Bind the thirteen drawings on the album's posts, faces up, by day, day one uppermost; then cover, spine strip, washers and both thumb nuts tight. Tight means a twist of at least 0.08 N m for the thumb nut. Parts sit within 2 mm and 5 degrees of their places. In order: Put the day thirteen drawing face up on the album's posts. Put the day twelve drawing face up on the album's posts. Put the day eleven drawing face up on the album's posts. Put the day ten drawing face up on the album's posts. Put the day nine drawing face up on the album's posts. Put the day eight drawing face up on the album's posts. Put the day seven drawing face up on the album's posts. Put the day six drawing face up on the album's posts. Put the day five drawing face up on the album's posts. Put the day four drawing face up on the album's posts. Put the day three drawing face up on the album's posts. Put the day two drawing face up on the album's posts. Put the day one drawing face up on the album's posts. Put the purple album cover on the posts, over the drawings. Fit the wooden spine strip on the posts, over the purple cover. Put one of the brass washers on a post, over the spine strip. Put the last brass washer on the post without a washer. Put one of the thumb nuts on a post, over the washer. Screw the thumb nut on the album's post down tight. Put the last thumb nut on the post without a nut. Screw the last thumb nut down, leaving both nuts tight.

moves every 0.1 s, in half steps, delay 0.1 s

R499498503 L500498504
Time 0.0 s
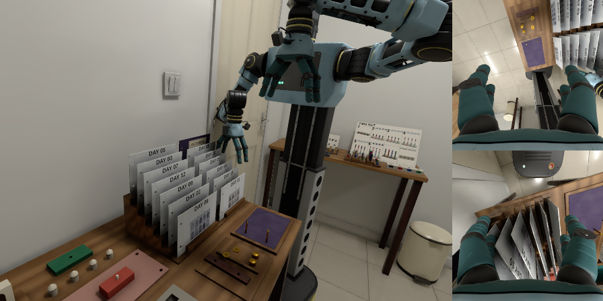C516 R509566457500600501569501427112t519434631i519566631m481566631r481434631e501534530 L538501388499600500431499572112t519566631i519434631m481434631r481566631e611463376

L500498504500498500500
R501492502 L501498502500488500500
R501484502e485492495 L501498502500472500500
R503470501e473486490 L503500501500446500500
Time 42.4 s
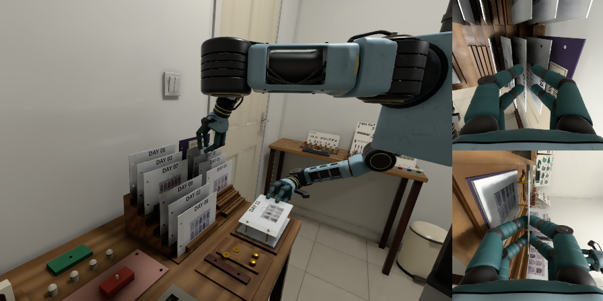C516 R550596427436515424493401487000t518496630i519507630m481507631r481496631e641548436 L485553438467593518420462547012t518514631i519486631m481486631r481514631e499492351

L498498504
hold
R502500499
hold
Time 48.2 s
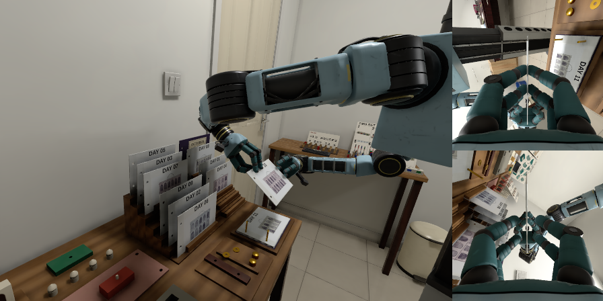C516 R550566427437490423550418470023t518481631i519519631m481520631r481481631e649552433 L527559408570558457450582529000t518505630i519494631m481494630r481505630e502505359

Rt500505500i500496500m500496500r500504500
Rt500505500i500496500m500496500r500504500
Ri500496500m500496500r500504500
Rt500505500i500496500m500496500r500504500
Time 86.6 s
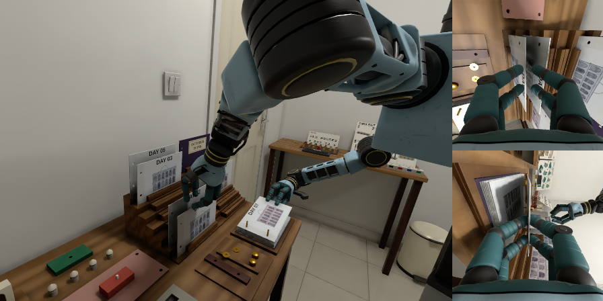C516 R549598427440517422493401485000t519496630i519507631m481507630r481496630e638545439 L485573379466592519421461547012t518514631i519486631m481487631r481514631e516487301

hold
R503498501504500495500t500523485i500464473m500466474r500533474 L500504500
R502498499509500492500t500508496i500486493m500487493r500513493 L498510501
R503500498516500484500t500499500i500501500m500501500r500499500 L497520502
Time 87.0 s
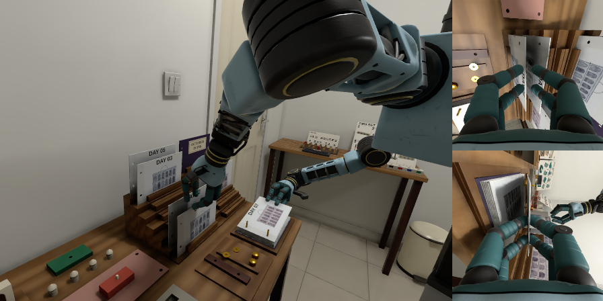C516 R549598427440517422492402484000t519496630i519507631m481507630r481496630e638545439 L485573379465592519421460547012t518514631i519486631m481487631r481514631e516487301

R504502495525500479500t500497500i500503500m500503500r500497500 L497528502
R504506495529502474500t500495500i500505500m500505500r500495500 L497532502
R501506495529502474500t500492500i500507500m500507500r500492500 L498532501
R500506496525502476500t500492500i500505500m500507500 L500524500
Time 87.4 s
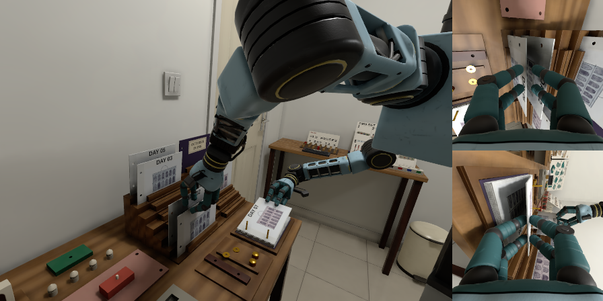C516 R549599426442532425482405474002t519493631i519510631m481510631r481493631e645547440 L484577379466592520421460547012t518514631i519486631m481487631r481514631e514488304

R501506497519502482500t500495500i500502500m500502500 L500514500t500496500i500505500m500504500r500495500
R506504506t500499500r500498500 L500506500
R514504515506500494500 Lt500495500m500505500
R521502527t500503499i500495498m500497499r500504499 L502498499498500497500t500495500i500505500m500505500r500495500
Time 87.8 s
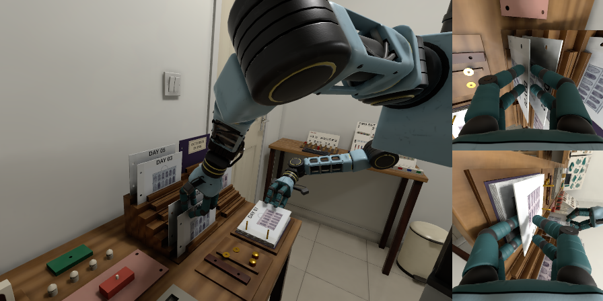C516 R549601426446547430471412463014t519485631i519515631m481515631r481486631e648548442 L483581379466592519421460547006t518511631i519489631m481489631r481511631e513489305

R525498534501500502500t500501500i500499500m500499500r500500501 L501494502493500492500t500495500i500505500m500505500r500495500
R524490532500500507500t500499500 L500486500486500480500t500501500i500502500m500499500r500495500
R520480526499498514500t500499501r500499501 L500474500480500470500t500494497i500510495m500510495r500490495
R516468516498496524500r500499500 L500460500477500460500t500482489i500528482m500528482r500473483
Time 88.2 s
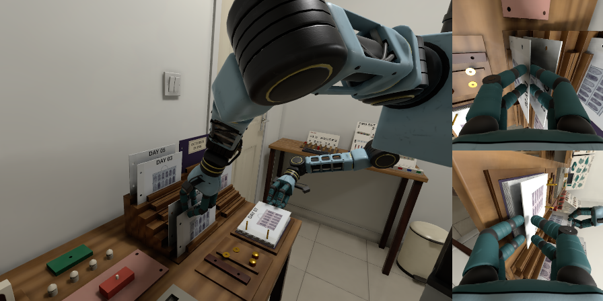C516 R552601431446548431471412462010t519487631i519513631m481514630r481487631e650547444 L483580379469594517419465548001t518508632i519491632m481491632r481508632e512489306

R513454511497496534500m500500501 L503448501475500457500t500472481i500540467m500541467r500462467
R514442508496494544500 L505440501479500461500t500471479i500541463m500541463r500460463
R515432510495494551500t500494500i500506500m500506501r500494500 L511440503484500470500i500540465m500540464
R514426508494492557500i500507500m500506500e519506493 L520446511486500473500r500461464
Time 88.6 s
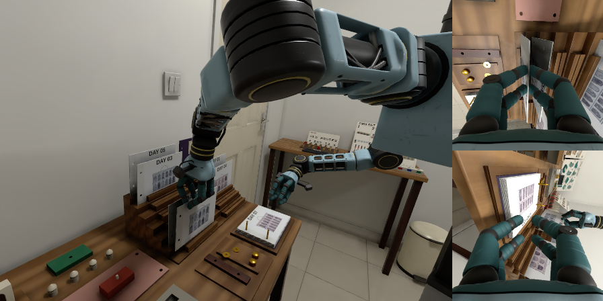C516 R554595433441538429486408463012t519486631i519513631m481514631r481486631e654548444 L483574379489599505414488550000t518505629i519494630m481494630r481505630e510489309

R514424508495492559500i500506500 L534456522485500474500t500473481i500540464
R513424511493492560500 L556464539480502466500
R512424512493494560500 L574472551475500457500
R509428511494494557500 L590478563468500449500
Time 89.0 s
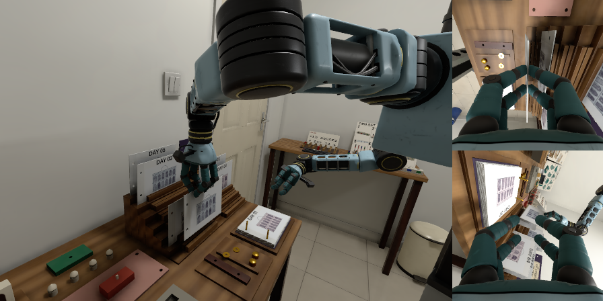C516 R556583434435518426515408465024t519480631i519520631m481519631r481480631e657549443 L487567382504600497414505551000t518505629i519494630m481494630r481505630e508490313

R508434509495494551500 L600482571465500444500
R507448508495494542500 L605482572465500441500e467524629
R508460505496496533500 L608482573464502440500
R506476503 L608482569464500440500
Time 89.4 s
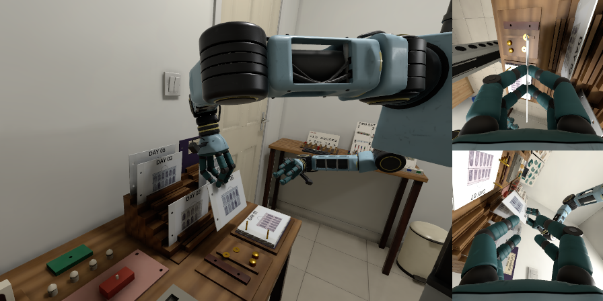C516 R557572436436498423541414468024t519480631i519520631m481520631r481480631e655550441 L502564392531593480420537547000t518505629i519494630m481494630r481505630e501494330

R506484499 L605484568465500441500
L597486561469500447500
R503496498499498503500 L585488557473500453500
L567490542479500464500
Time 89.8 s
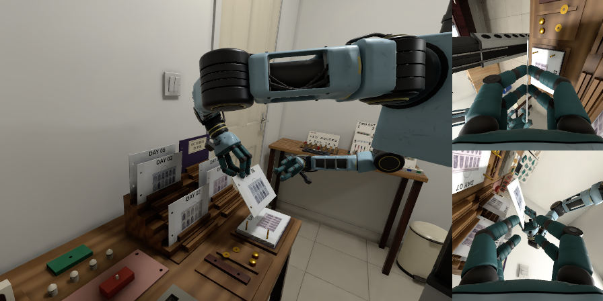C516 R557569437437492423548418469024t519480631i519520631m481520631r481480631e654550441 L518561402558573464437568537000t518505629i519494630m481494630r481505630e500499349

L547492528485500474500
L527496514
hold
hold
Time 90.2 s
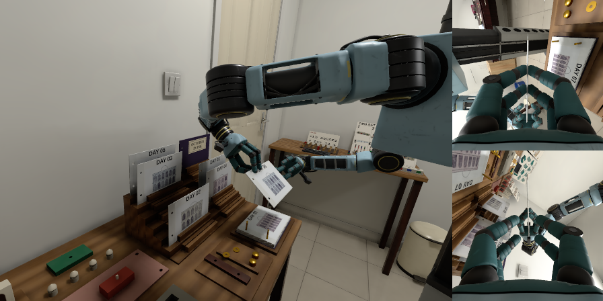C516 R557569437437491423549418470024t519480631i519520631m481520631r481480631e654550441 L527560408569559457449581530000t518505629i519494630m481494630r481505630e502503359

hold
hold
R498498492
R491498484
R480494470 Lt500474482
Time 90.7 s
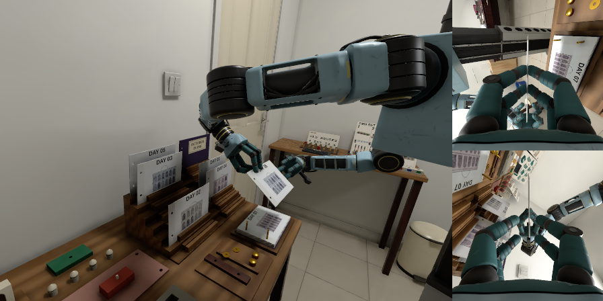C516 R557569436437491423549418470024t519480631i519520631m481520631r481480631e654550441 L527560408570558457450582529000t518505629i519494630m481494630r481505630e502503360

R471490459
R467490452
R471490455500502500500
R480492466
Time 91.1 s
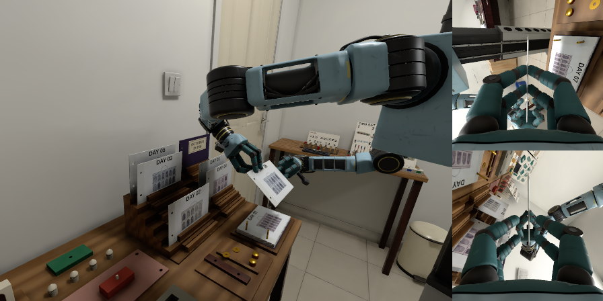C516 R552568430438491422549418470024t519480631i519520631m481520631r481480631e652550439 L527560408569558457450582529000t518505629i519494630m481494630r481505630e502503360

R488494479t500506500i500495500m500495500r500506500
hold
R500498496t500506500i500495500m500495500
Rt500506500i500495500m500495500r500506500
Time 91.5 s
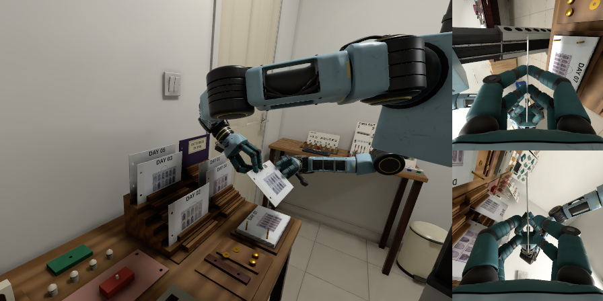C516 R550567427437491423548418470016t519485632i519517631m481516631r481484631e651551437 L527560408569558457450582529000t518505629i519494630m481494630r481505630e502503360

Rt500506500i500495500m500495500r500506500
Rt500506500i500495500m500495500r500506500
Rt500506500i500495500m500495500r500506500
Rt500505500i500495500m500495500r500506500
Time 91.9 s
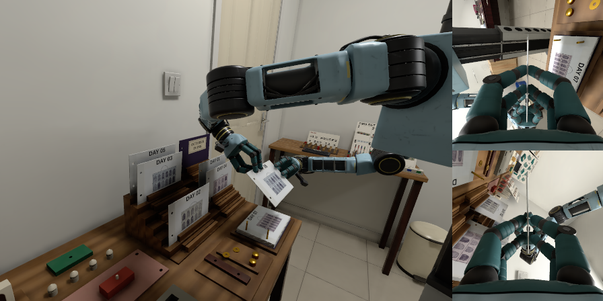C516 R550567427437491423548418470004t519492632i519511631m481511631r481490631e651551436 L527560408569558457450582529000t518505629i519494630m481494630r481505630e502503360

Ri500495500m500495500
Rt500502499i500499499m500499499r500501499
R502498499t500514493i500481490m500481490r500519490 L501496502t500480488i500533475m500533475r500468475
Rt500525483i500466475m500466475r500534474 L494492506t500493497i500513494m500513494r500487494
Rt500532476i500457462m500457462r500542461 L486486511t500501500i500499500m500499500r500501500
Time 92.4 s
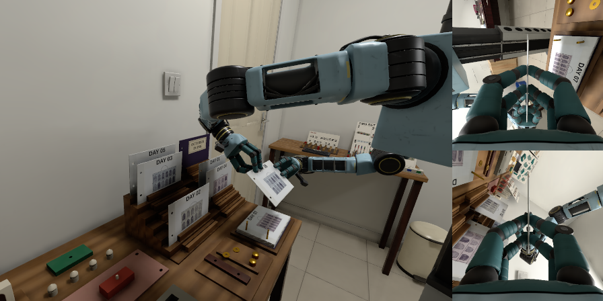C516 R550567427437491423548418470000t519495631i519508631m481508631r481495631e651551436 L527559408570558457450582529000t518505629i519494630m481494630r481505630e502503360

Rt500530477 L479478515502500503500t500503500i500497500m500497500r500503500
R505502501501500497500r500540463 L474474515504500507500t500505499i500495499m500495499r500505499
R505506501499500494500 L478474513512500516500t500511501i500489500m500489500r500512500
R505512501497500488500t500529478 L487480505516500528500
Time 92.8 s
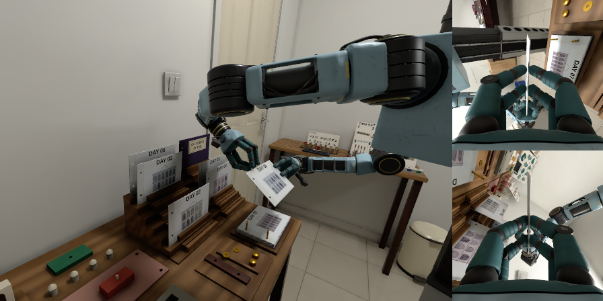C516 R550567427437492423548418470000t519497630i519508631m481507630r481496630e651551436 L523557410568560458449580530003t518510629i519490630m481490630r481509630e502502361

R506522503495502480500 L497484499525500543500m500493501r500508501
R506532506493502472500 L503486494533500555500
R506542506490502464500e505496516 L507486491539500563500
R506548506488504460500e500494516 L509488492541500566500t500496500i500504500m500504500r500496500
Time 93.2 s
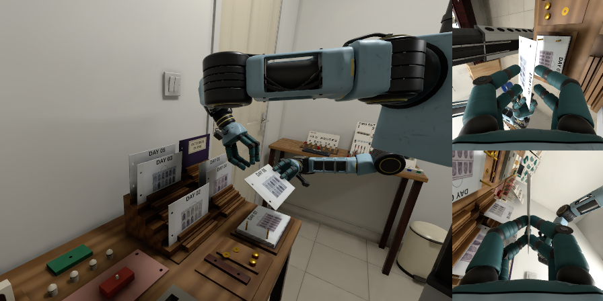C516 R550571428435497424538412472000t519497630i519508631m481507630r481496630e652551437 L522555410553578467432562540021t518518631i519481631m481482631r481518631e500497355

R505552509487504459500e500494516 L511488491542500568500
R506556510487504459500 L511488491543500570500r500496500
R508556509489504458500 L511488491542500568500t500497499i500504499m500505498r500495498
R508554509489504458500 L511490491541500566500t500491497i500515495m500516494r500484494
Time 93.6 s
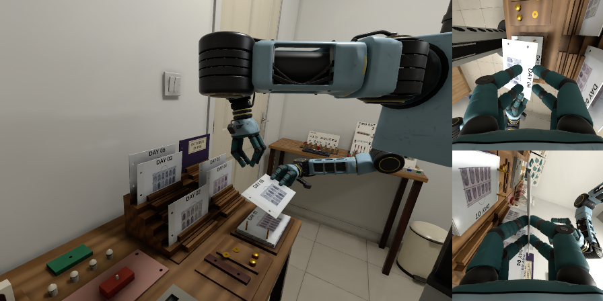C516 R551580429434506425517404478000t519497630i519508631m481507630r481496630e652550439 L522554409519597487416523549014t518515631i519485631m481485631r481515631e499492343

R508546509489504462500 L512490493536500558500t500497499i500505498m500505498r500494498
R507538508490502467500 L511494496531500549500t500493497i500512495m500511495r500488495
R504526507492502475500 L510494497522500533500t500505502i500493503m500493503r500507503
R503518505496502481500 L506496499513500522500m500493503
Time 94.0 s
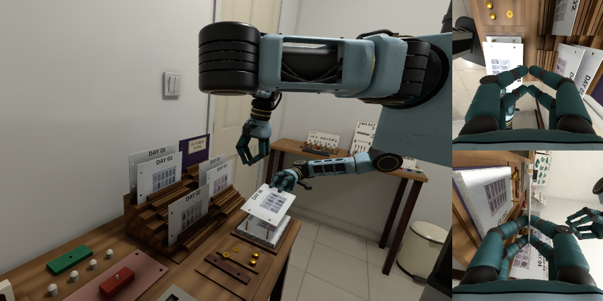C516 R551587430435514425497401483000t519497630i519508631m481507630r481496630e651549441 L523553409488599506415487550000t518508628i519494627m481493628r481506628e500491335

hold
L503498498
hold
hold
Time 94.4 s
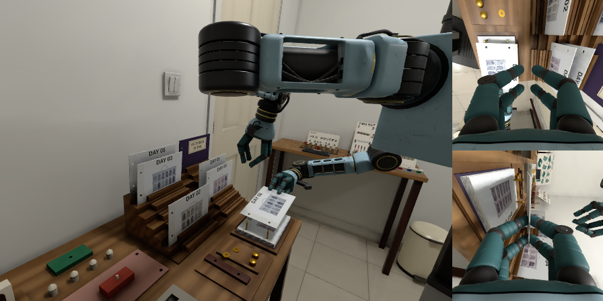C516 R551589431436518425491402484000t519497630i519508631m481507630r481496630e650549441 L523553409481598510416479550011t518514631i519487631m481487631r481513631e500491334

Lr500501500
Rt500528479i500458461
L500498500
R500500496500498500500 L489498497501500502500
R498500492 L472496496
R494502485500494500500 L440492493503500505500
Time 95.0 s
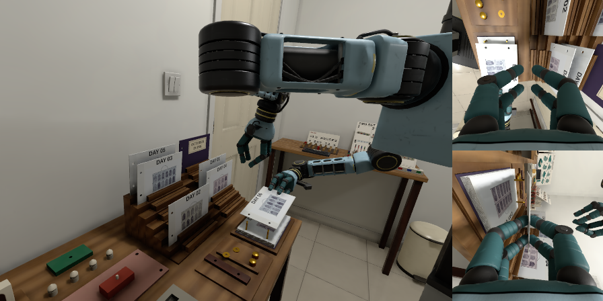C516 R551589431436518425491402484000t519497630i519507630m481507630r481496630e650549441 L522553409481598510416479550012t518514631i519486631m481486631r481514631e500491334

R492504482500494500500 L404488491504500507500
R492504482500492500500 L367484490505500509500
R494506485 L336480490506500510500
R494508490 L319478488507500512500
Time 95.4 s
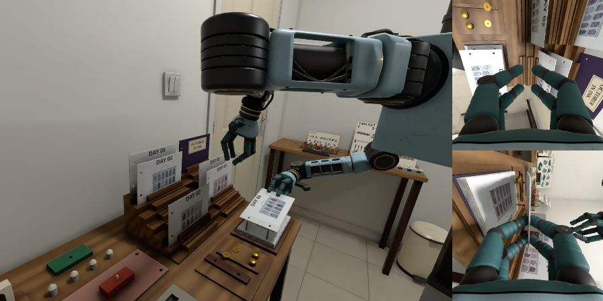C516 R550590428439518423492402484000t519497630i519507630m481507630r481496630e648548441 L507551408478597512417475549012t518514631i519486631m481486631r481514631e502490328

R497514495 L309476487508500514500
R497514499 L305472485509500516500
R497512502 L303470481507500517500
R504510500 L311470479506500515500e495492508
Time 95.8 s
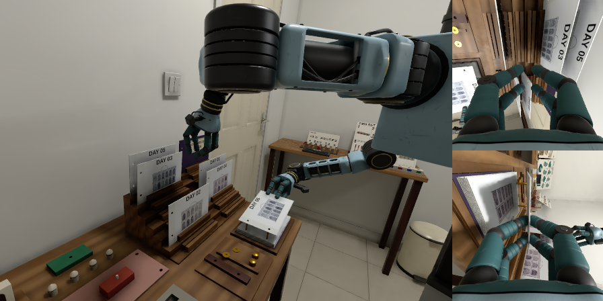C516 R549592427439518423492402484000t519497630i519507630m481507630r481496630e644548440 L477548406473595515418469548012t518514631i519486631m481486631r481514631e504490322

R510512494 L327472479506500515500e492494518
R509514495 L362478482e492494521
R506518499 L397484487506498510500e492498521
R500516500 L436488494e494498517
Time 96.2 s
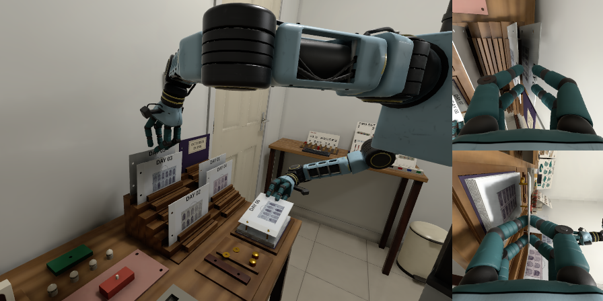C516 R549594427439518423492402484000t519497630i519507630m481507630r481496630e643547440 L451544403468593518420463548012t518514631i519486631m481486631r481514631e503489324

R500516500 L467494496
L487496498500500504500
hold
R502502496
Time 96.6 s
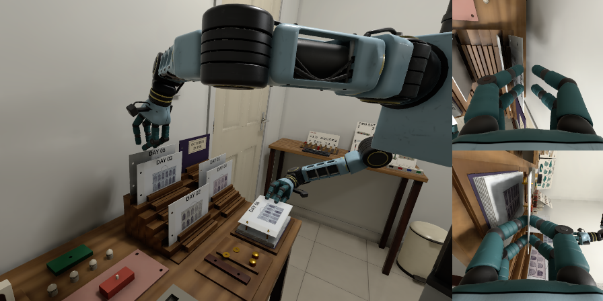C516 R549597427439517423492402484000t519497630i519507630m481507630r481496630e640546440 L444544402466592519421461547012t518514631i519486631m481486631r481514631e502488326

hold
hold
hold
R502500499505500497500t500522486i500465474m500466474r500533475 L503502501
R502502499509500492500t500508496i500486493m500487493r500513493 L503508501
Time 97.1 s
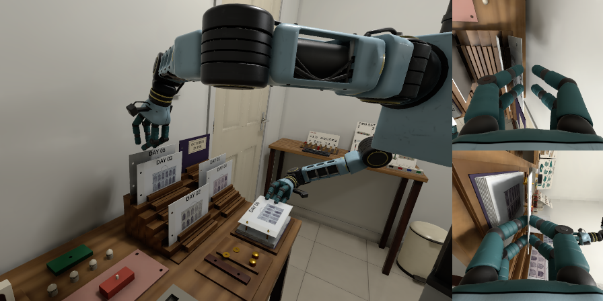C516 R549597427439518423492402484000t519497630i519507630m481507630r481496630e640546440 L444544402465592519421460547012t518514631i519486631m481486631r481514631e502488326

R501504497517500485500t500499500i500501500m500501500r500499500 L503518501
R500504496522500478500t500497500i500503500m500503500r500497500 L504528500
R497506495527502475500t500496500i500505500m500505500r500496500 L504532500
R496508493529502474500t500492499i500507500m500507500r500493499 L506530499
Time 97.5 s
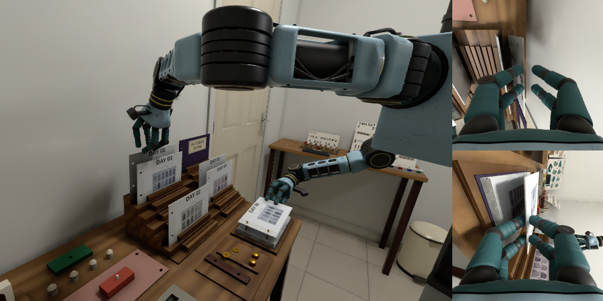C516 R549598427441529425484404476001t519493631i519510631m481509631r481493631e643547441 L444547403465592519421460547012t518514631i519486631m481486631r481514631e502489326

R497508495525502476500t500491500i500507500m500507500r500493500 L503522498
R499508498519502482500t500495500i500502500m500502500r500495500 Lt500496500i500505500m500505500r500495500
R507506508512500488500 L503506498
R515504517 Lt500496500i500505500
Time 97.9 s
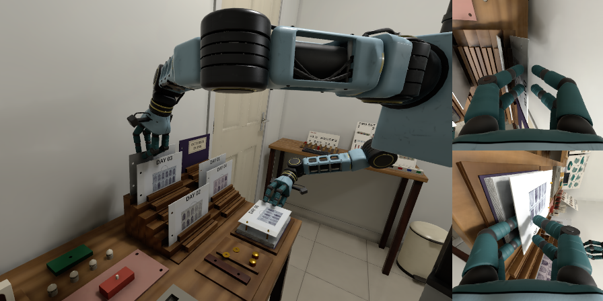C516 R548600427445546430472411464014t519485631i519516631m481515630r481486631e647547443 L444550403465592519421461547008t518512631i519488631m481488631r481512631e502490326

R523502528i500498500r500503500 L504498500498500497500t500496500i500505500m500505500r500495500
R527500533t500507497i500489496m500489496r500512495e514494520 L503494501495500491500t500496500i500505500m500505500r500495500
R524492530501500506500t500513494i500481491m500481491r500521490e517496518 L498482501488500479500t500496500i500502500m500505500r500495500
R520482523501498513500t500513495i500481491m500481491r500519490 L496470500482500469500t500494497i500510495m500510495r500490495
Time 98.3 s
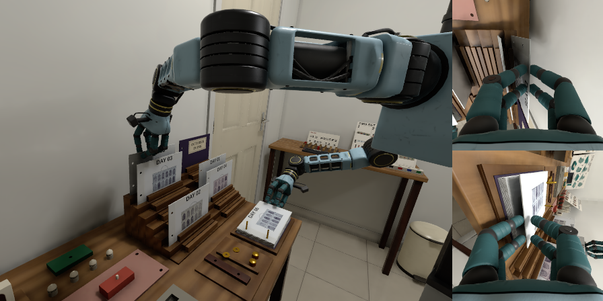C516 R551601431446548431471412462005t519489629i519510629m481510629r481491629e648547445 L445550402468593518420463547001t518509631i519492632m481492632r481508632e502490327

R516464516498496524500t500495503i500507503m500507503r500492503 L495450503477500460500t500483490i500528482m500527482r500473482
R515452510497496534500 L493432504475500457500t500473481i500540466m500540465r500461466
R517440509494494545500i500509504 L498412504479500464500t500472479i500541462m500541462r500459463
R517430509494494552500t500492501i500511502m500509502r500490502 L501396502485500474500t500473480i500540463m500540463r500460464
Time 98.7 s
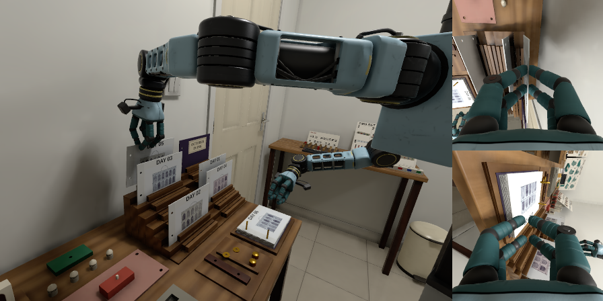C516 R553595433442540430482409462007t519488631i519510630m481511630r481489630e652547446 L443544402487599506415486550000t518505629i519494630m481494630r481505630e500488338

R518426510495492559500t500493500m500508501r500492501 L504390502t500474481
R517422509496492560500 L504392500t500474482
R513424506494492561500i500503500 L509408499496500498500
R510424506493492560500 L514428501495500496500
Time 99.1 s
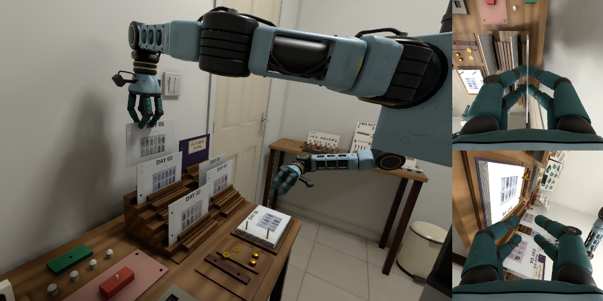C516 R555584435435521426511407464023t519481631i519519631m481519631r481481631e656549444 L443527403496600502414496551000t518505629i519494630m481494630r481505630e499483348

R510428506494494557500r500499500 L532458502493500492500
R512436505495494551500 L550484506492500486500
R512448505497496541500 L574514507488500479500
R510460501496496533500 L596536509484500472500
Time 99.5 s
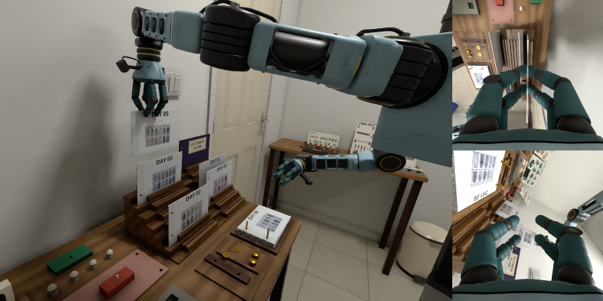C516 R556573436435500424538414468024t519480631i519520631m481520631r481480631e656550442 L448521403500600498414501551000t518505629i519494630m481494630r481505630e500480350

R508474502 L617554505480500466500
L632566503477500460500e500520496
L643570502475500457500e499526498
L649572505474500455500e500528507
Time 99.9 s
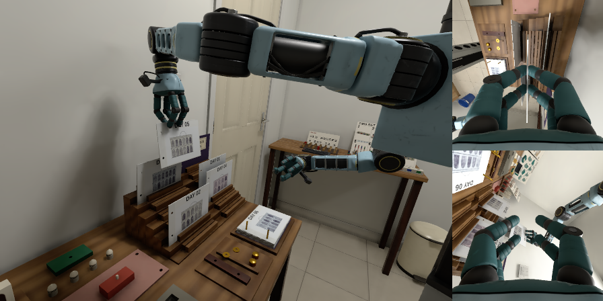C516 R557569436437492423548418469024t519480631i519520631m481520631r481480631e655550441 L465529405517598488416521550000t518505629i519494630m481494630r481505630e499483349

L654570509473500453500
L656570513473500453500
L655570515473500453500
L654572514474500452500
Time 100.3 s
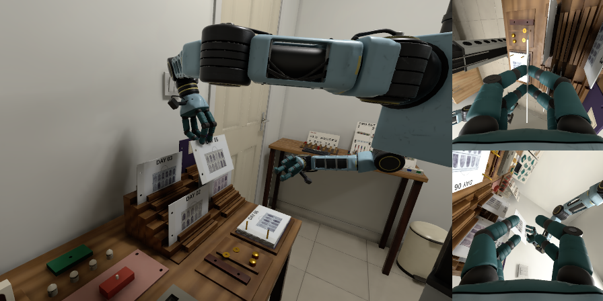C516 R557568436437491423548418470024t519480631i519520631m481520631r481480631e655550441 L488540406539589475424546545000t518505629i519494630m481494630r481505630e499488350

L649574509475498454500
L644572508475498454500t500475483m500540462
L630566504477498460500
L616556504480498466500
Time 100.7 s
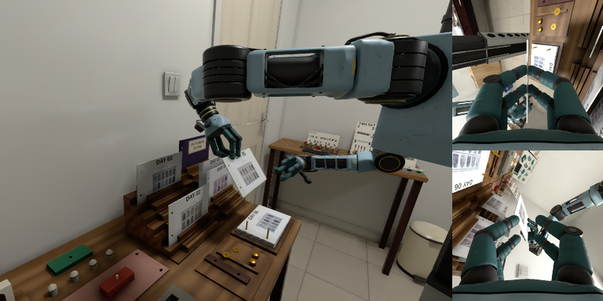C516 R557568436437491423548418470024t519480631i519520631m481520631r481480631e655550441 L511551408558573464437568537000t518505629i519494630m481494630r481505630e500495355

L594544502484500472500
L573534501490500478500
L548524499494500485500
L528514500
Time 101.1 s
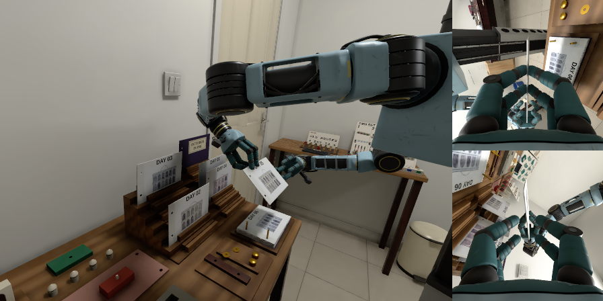C516 R557568436437491423548418470024t519480631i519520631m481520631r481480631e655550441 L525558408568560458448580531000t518505629i519494630m481494630r481505630e502501359

L515508498498498497500
hold
L504500500
hold
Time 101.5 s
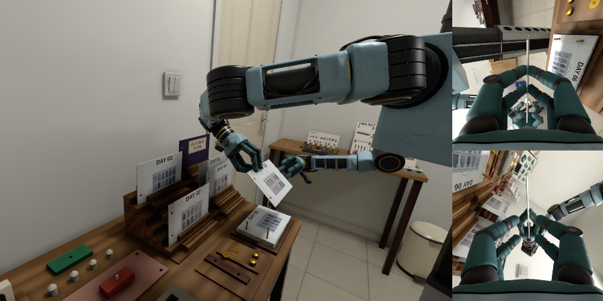C516 R557568436437491423548418470024t519480631i519520631m481520631r481480631e655550441 L527559408570558458450581529000t518505629i519494630m481494630r481505630e502503360

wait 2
R496498493
R490498487501500502500
R479496473
R472492461502500503500
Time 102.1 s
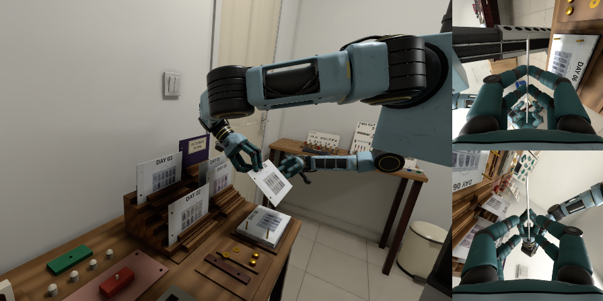C516 R556568435437491423548418469024t519480631i519520631m481520631r481480631e654550441 L527559409570558458450581529000t518505629i519494630m481494630r481505630e502503360

R470492453504500502500e486502488
R470492453504500502500e487502489
R479494464
R487496478t500505500i500495500m500494500r500505500 Lt500476484i500541462m500541461
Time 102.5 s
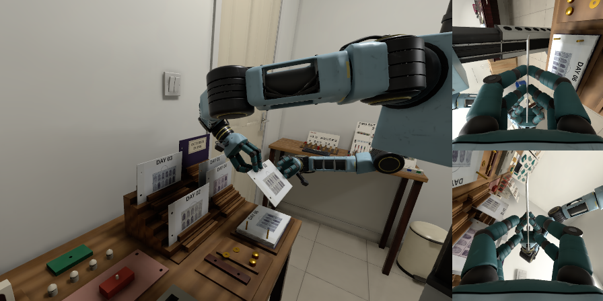C516 R551567428437492423550419468024t519480631i519520631m481520631r481480631e652550439 L527559408570558458450581529000t518505629i519494630m481494630r481505630e502503360

hold
R500498496i500495500r500505500
Rt500505500i500495500m500494500r500505500
Rt500505500i500495500m500494500r500505500
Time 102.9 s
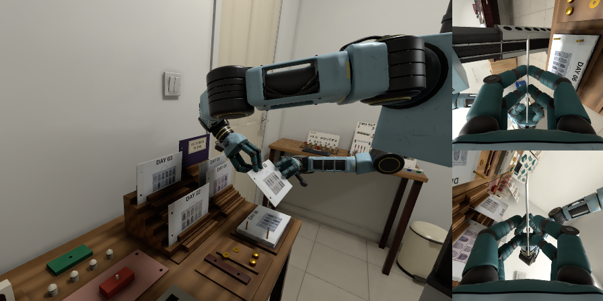C516 R550567427437492423550419468014t519485631i519515631m481515631r481485631e651551438 L527559409570558458450581529000t518505629i519494630m481494630r481505630e502503360

Ri500495500m500494500r500505500
Rt500505500i500495500m500494500r500505500
Rt500505500i500495500m500494500r500505500
Rt500505500i500495500r500505500
